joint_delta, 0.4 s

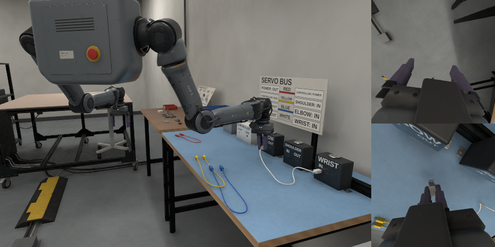R joints 14 14 46 79 -12 -94 -13, 401 -620 874, 5 -7 -100, -38 -92 4, 15. L joints 33 0 0 64 -2 -97 3, 611 238 902, 0 0 -100, 0 -100 0, 94. Torso joints 523. Base. Camera -800 -500 1263, 95 21 -23, 21 -98 -1

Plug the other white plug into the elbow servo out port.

R558527415411653496707493 B500500500
